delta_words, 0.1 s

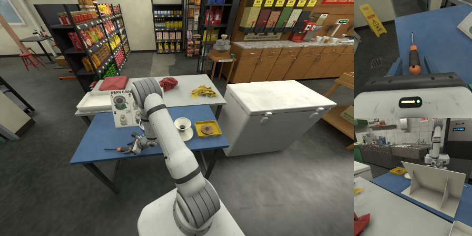R -339 719 463, -86 50 6, 7 0 100, 60. Camera 1558, 0 68 73, 100 0 0

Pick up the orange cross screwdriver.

R right 6 down 15 away 3 tipaway 0
